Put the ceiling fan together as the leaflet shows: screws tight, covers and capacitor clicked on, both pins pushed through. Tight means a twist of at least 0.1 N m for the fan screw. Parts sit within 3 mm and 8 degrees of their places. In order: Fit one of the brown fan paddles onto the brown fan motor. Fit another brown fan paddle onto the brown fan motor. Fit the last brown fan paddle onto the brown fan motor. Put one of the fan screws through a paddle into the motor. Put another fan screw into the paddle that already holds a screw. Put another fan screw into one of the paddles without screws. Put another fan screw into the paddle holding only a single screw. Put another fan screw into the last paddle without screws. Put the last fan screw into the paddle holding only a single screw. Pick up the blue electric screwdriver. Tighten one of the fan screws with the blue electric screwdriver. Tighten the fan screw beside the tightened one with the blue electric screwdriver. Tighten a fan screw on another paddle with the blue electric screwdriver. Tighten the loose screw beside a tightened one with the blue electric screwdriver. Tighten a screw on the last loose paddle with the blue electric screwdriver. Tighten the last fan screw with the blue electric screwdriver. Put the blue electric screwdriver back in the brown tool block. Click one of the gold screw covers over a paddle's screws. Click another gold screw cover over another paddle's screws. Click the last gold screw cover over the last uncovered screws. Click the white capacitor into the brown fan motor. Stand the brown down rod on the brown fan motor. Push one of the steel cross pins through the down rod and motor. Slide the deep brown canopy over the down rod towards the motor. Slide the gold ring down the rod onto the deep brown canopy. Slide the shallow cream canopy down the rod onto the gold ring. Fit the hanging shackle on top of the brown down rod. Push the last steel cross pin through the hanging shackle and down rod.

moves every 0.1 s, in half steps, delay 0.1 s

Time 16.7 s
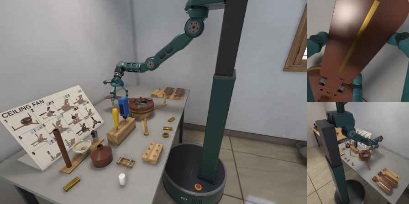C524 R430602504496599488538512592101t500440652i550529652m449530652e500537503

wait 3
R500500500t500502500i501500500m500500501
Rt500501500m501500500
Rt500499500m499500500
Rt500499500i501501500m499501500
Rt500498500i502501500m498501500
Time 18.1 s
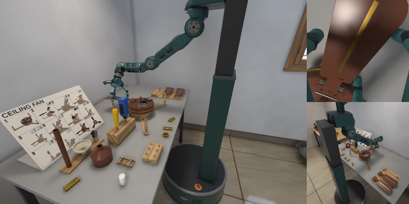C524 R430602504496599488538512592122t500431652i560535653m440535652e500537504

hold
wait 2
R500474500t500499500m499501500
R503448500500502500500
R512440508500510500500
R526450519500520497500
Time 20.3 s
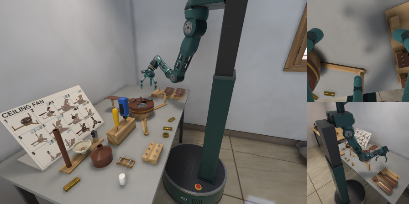C524 R495597554492600496595509528123t500430652i560535653m439535652e548564508

R588510571501530499500
R585512571501530499500
R582516571501530499500
R584518570501530499500
R587516570501532501500
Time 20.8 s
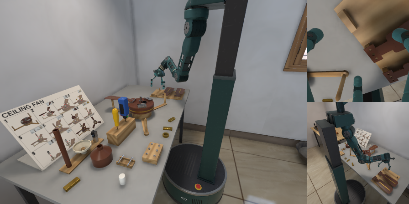C524 R517601573491600499600509501123t500430652i560535653m439535652e556564512

R588516568501534501500
R588518566501536501500
R585520563501536501500
R576522555500536500500
R552526539501530499500
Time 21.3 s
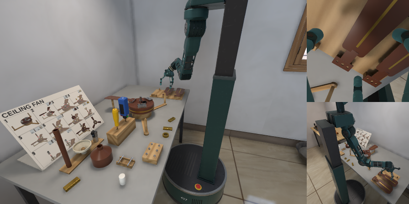C524 R540606590489599502595511470123t500430652i560535653m439535652e563561518

R529528522503520500500
R511520509503510500500
R501506501500504500500
R499500499
hold
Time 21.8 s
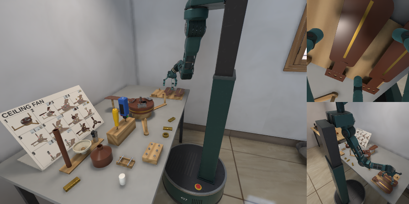C524 R543610593489599503591511461123t500430652i560535653m439535652e565561518

R500504500
R497522500501500499500
R494540500
R494548500
R497546500
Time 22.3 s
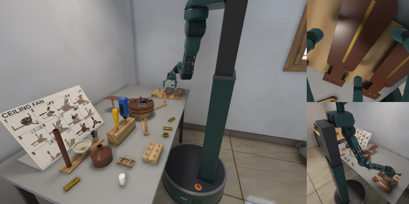C524 R543617593490599503591511461123t500430652i560535653m439535652e564562518

R500538500
R501528499
R500514500501500499500
R500506500
hold
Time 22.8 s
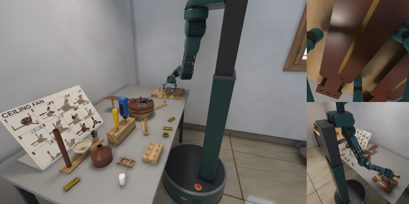C524 R543623593491599504591510461123t500430652i560535653m439535652e564562518

hold
Rt500508501i494497501m507496501
Rt500509501
Rt500508501
Rt500506500i497498500m504497500
hold
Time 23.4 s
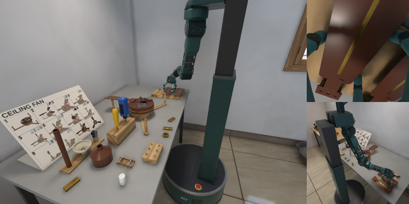C524 R543623593491599504591510461109t500439653i555532654m445531653e564562518

Rt500504499i498499499
Rt500504499i498499499m502499499
Rt500505499i498499499m503498499
R500498500t500506499i497498499
Rt500508500i495497500m504498500
Rt500510500i494497500m504498501
Rt500513500i493496501
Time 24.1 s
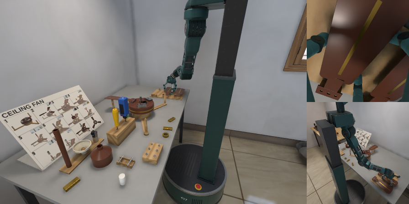C524 R543623593491599504591510461101t500443652i553530652m448530652e564562518

R500496500m504498502
R500478500499500501500
R500460503
R500446503
R500438503
R500422503
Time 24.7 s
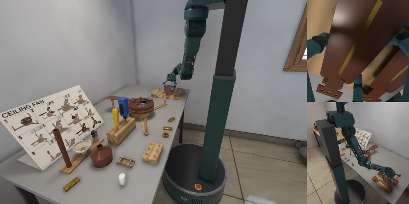C524 R543615593490599504591510461101t500443653i552530652m448530654e564561518

R501404504
R503396500
R504398499
R503418497
R500440500
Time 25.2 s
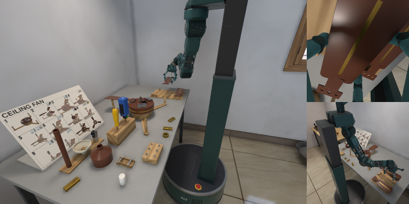C524 R543590593490599504591511461101t500443653i552530652m448530654e564558523

R500468500
hold
hold
hold
B498500504
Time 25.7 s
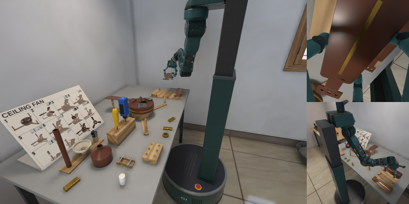C524 R543584593490599503591510461101t500443653i552530652m448530654e564557525

B493500514
B485500529
R500496497 B477499545
R502496496 B471498558
B466498567
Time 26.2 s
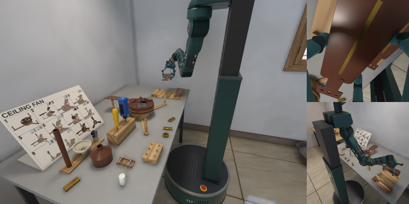C524 R536584584490599502595510472101t500443653i552530652m448530654e566557519

R500498497 B463498571
B462497574
R500500500 B463497574
B465498567
B469498558
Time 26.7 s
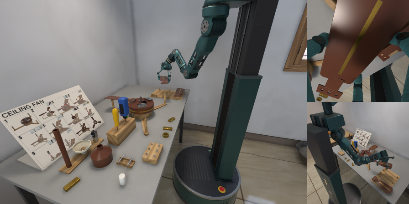C524 R527584562490599500599510497101t500443653i552530652m448530654e572558507

B475499548
B482499535
R499500502 B490500518
hold
R499500502
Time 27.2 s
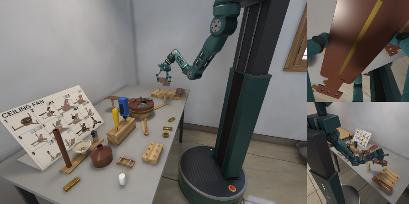C524 R525584553490599498599510508101t500443653i552530652m448530654e576558502

hold
hold
hold
B501500501
B508500509
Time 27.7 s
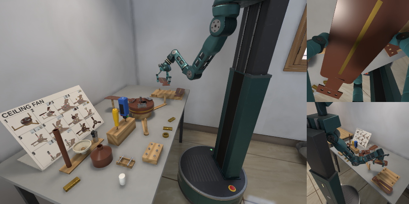C524 R525584553490599498599510508101t500443653i552530652m448530654e575557502

B521500523
B536501541
R489502496 B548502555
B557503565
R493500495 B561504569
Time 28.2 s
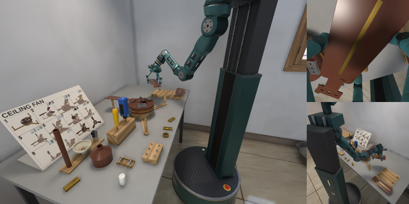C524 R493584536490599497597511523101t500443653i552530652m448530654e550557494

B561504569
B557504564
B549503554
R504498500 B536502539
B522501522
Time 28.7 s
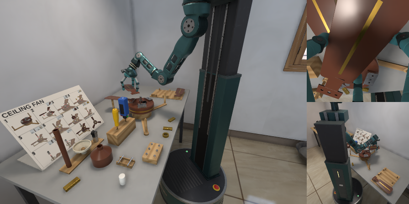C524 R452585504492600495590510543101t500443653i552530652m448530654e518557476

R510496505
R509496507
hold
hold
R496500498
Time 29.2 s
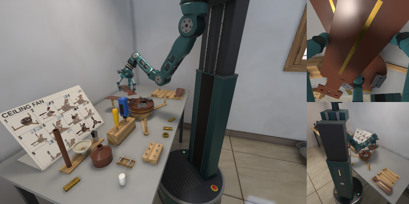C524 R451584503491599495589511544101t500443653i552530652m448530654e516557475

hold
hold
hold
hold
hold
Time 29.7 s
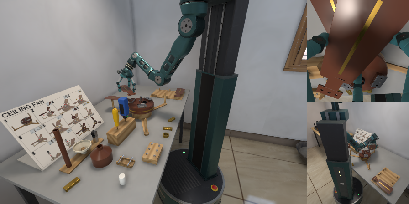C524 R450584503491599495589510544101t500443653i552530652m448530654e516557475

R512482501500514500500
R532466506500530498500
R563472510500546498500
R591492513500556496500
R605508513500558496500
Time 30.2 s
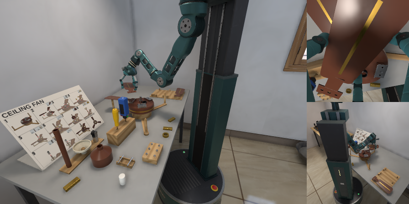C524 R462580505491600498598509516101t500443653i552530653m448530654e523562471

R609516515500558498500
R608518519500556498500
R608516521500556498500
R608516519500554498500
R609522517502554498500
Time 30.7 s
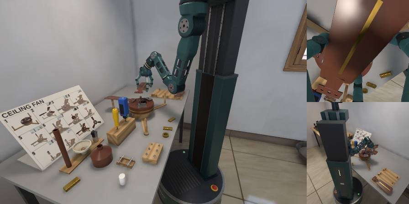C524 R490584510492600502594509466101t500443653i552530653m448530654e541569460

R609530515502556498500
R607538515502558500500
R593548515502556500500
R573554513502550500500
R541550509502532500500
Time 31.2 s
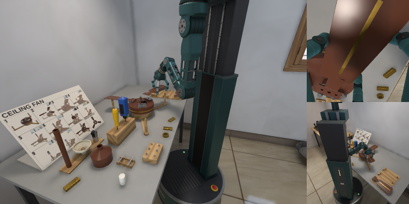C524 R515594514492599507566510425101t500443653i552530653m448530654e551571443

R516538504500516498500
R502522502
hold
hold
hold
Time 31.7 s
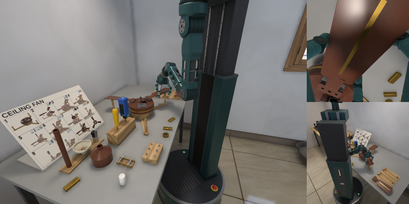C524 R517600514494600507560509421098t500445653i550529653m449530654e553571440

R502502500501498508500
R502504502498496514500
R503506504499498512500
R502508504499498506500
R502510502
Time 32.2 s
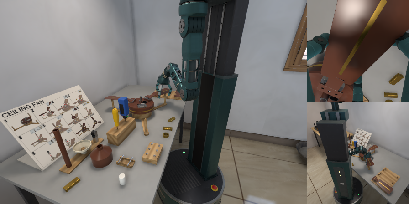C524 R517601515486599506561513422098t500445653i550529653m449530654e552571438

R500510500
R500510500
R500508500
R500506500
hold
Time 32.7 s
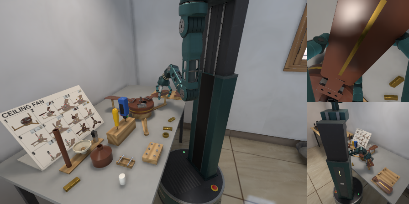C524 R517603515486599506561513422097t500445653i550529653m449529654e553570438

hold
hold
R500498500
hold
R498498502
R498500504
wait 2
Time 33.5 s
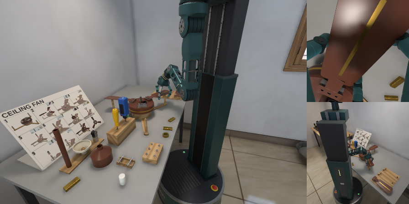C524 R517604515486599506561513422097t500445653i550529653m449529654e552570438

hold
hold
R500498502
hold
R500500502
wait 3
R500500500t500499500i501501500m500500499
Rt500501500i500500501m500500501
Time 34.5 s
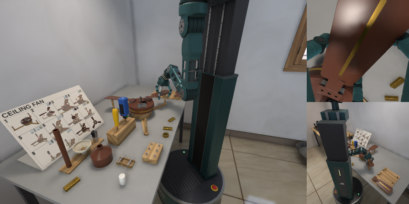C524 R517604516486599506561513422097t500445653i550529653m449529654e552571438

Rt500499500i501500500m499501500
Ri501501500m498501500
Rt500499500i502501500m498501500
Rt500498500i503502500m497502500
Rt500489500i508505500m491505500
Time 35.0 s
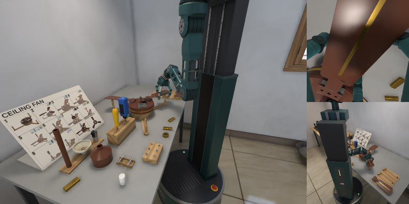C524 R517604516486599506561513422102t500442653i552530653m447531654e552571438

Rt500486499i509505499m490506499
Rt500491500i506504500m494504499
Rm499501499
Rm502499499
hold
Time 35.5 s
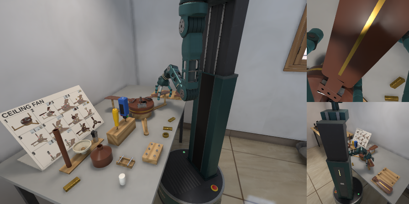C524 R517604516486599506561513422123t500430653i561535653m440535653e552571438

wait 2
Rt500494500i505503500m494503500
Rt500489499i509505499m490506500
hold
Rt500495500
Ri502501500
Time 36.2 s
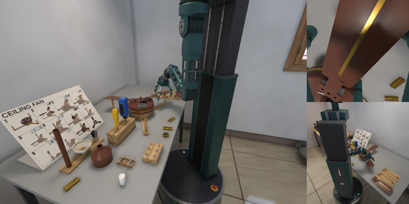C524 R517604516486599506561513422144t500419652i569540652m430540652e552571438

hold
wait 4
R502496502495500495500
R502492504487500488500
R503488504484500482500
R504488502482500480500
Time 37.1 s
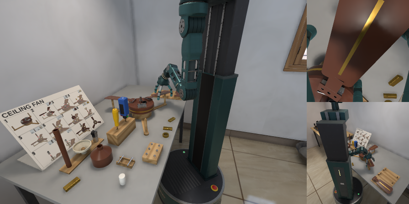C524 R517603516492600501562506422145t500419653i570540652m430540652e551571445

R504488502484502482500
R502490502489502489500
R502494500495500493500
hold
R500500500
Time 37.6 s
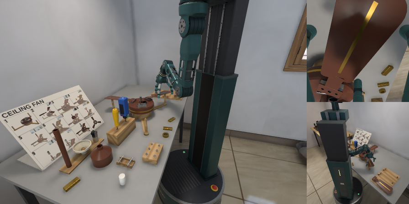C524 R518600516503600491561491422145t500419653i570540652m430540652e548570452

hold
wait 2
Rt500504501i494497502m506497502
Rt500505502
Rt500505501i495497501
Ri497498500m503498500
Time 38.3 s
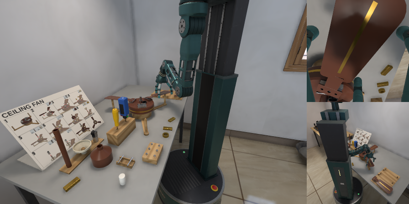C524 R518600516503600491561491422133t500425654i564537654m435537654e548570452

Ri498499500
Rt500503500i497498500m502499500
Rt500503500m503498500
Rt500504500i497498500m503498500
Rt500504500i497498500m503498500
Rt500504500m503498500
Rt500504500i497498500m503498500
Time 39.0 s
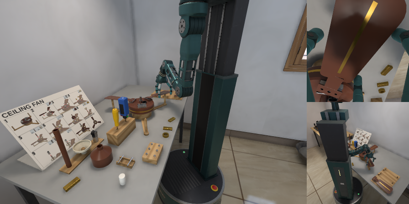C524 R518600516503600491561491422120t500431654i559534654m441534654e548570452

Rt500504500m503498500
Rt500504500i497499500m503498500
R500496498502500502500t500504500
R500494496507502505500t500504499i498499499m502499499
R501494490515502510500i498499499m502499499
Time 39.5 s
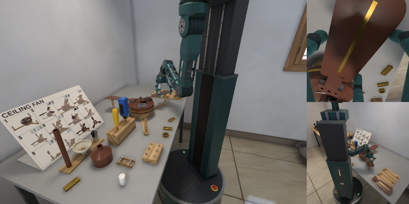C524 R518600516501600493561494421110t500437654i556532654m445532654e549571450

R500496486521502513500t500504499i498499499m502499499
R500496486521502513500t500506500i497498500m503498500
R497496490515502510500t500507500i497498500m503498500
R498498496507502505500t500506500
Rt500503499
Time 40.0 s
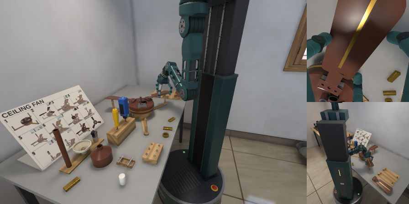C524 R518599514493599507560510420100t500445653i552530653m448530653e553571439

Rt500500499
Rt500498500
R500500500502500500500t500498500
R498496496508500503500
R497492492515500506500
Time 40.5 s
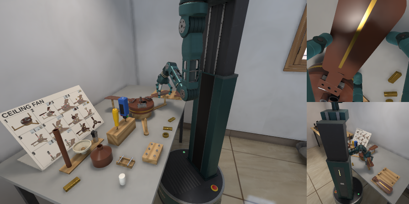C524 R518599514492599510559513421100t500444652i552530653m449530653e553570437

R497492492515500508500
R499492494513500508500
hold
R500500498
hold
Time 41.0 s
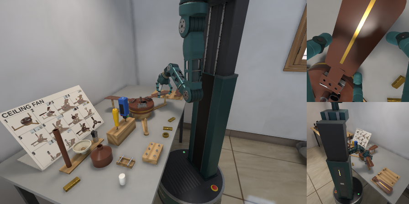C524 R517597513487597519559522422100t500444652i552530653m449530653e556569431

hold
hold
R499498494508498501500
R497496490514498504500
R499494490512498503500
